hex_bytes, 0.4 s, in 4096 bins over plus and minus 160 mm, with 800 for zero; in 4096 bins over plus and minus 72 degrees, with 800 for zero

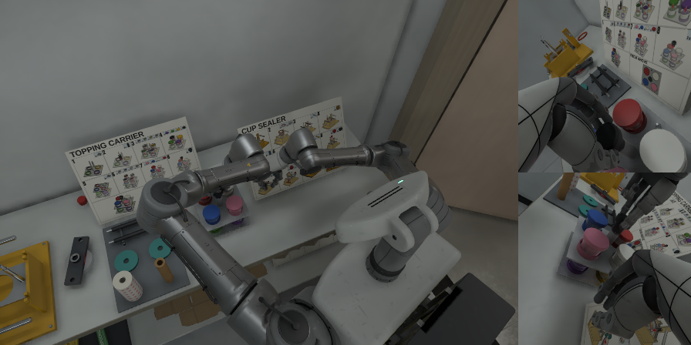R 27 1091 735, 0 100 0, -100 0 -9, 11, tips 16 37 134, 26 64 135, 7 64 135, -11 44 71. L -151 1035 680, 0 100 0, 97 0 23, 36, tips 14 -25 134, 26 -76 135, 6 -77 135, -11 -43 70. Base. Camera 1203, -1 81 59, 100 1 0

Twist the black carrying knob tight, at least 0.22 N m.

800800800800800800E468008008008008008008008008008008008008098058018067F6BCFCCE7F67E57F77FA80D7FC7FF8137F98007FF7E1800800800
